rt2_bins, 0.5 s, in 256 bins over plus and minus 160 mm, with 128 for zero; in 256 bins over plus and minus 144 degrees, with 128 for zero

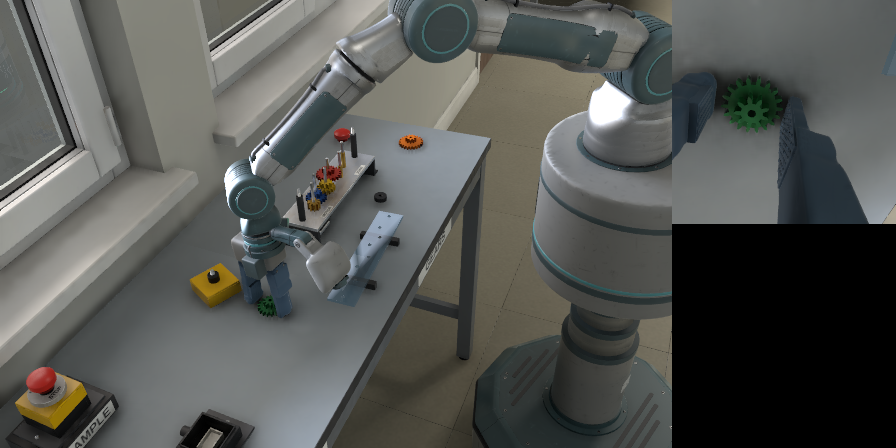R 360 591 15, -10 -1 -99, -98 -15 10, 55. Base. Camera -342 1108 858, 57 -55 -61, -73 -68 -8

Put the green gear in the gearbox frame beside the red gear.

0 129 128 126 128 128 128 111 128 128 128
